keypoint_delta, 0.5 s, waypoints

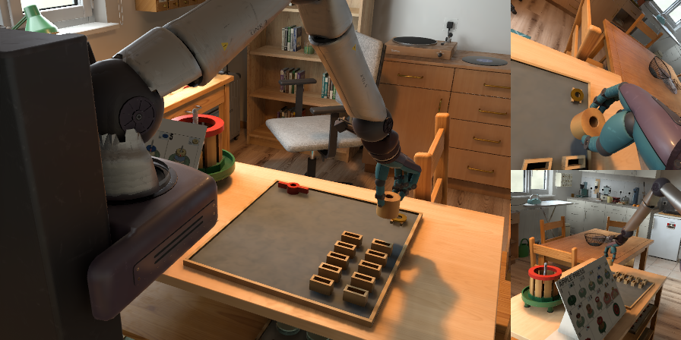R 311 535 1035, 0 100 0, 78 0 63, 43, tips 15 17 125, 24 74 125, 6 74 125, -10 41 60, -21 40 54. Base. Camera 651, 0 41 91, 100 -1 0

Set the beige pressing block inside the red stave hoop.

R359412600514499503481500495t500506499i500497500m500497499r500500500l500500500
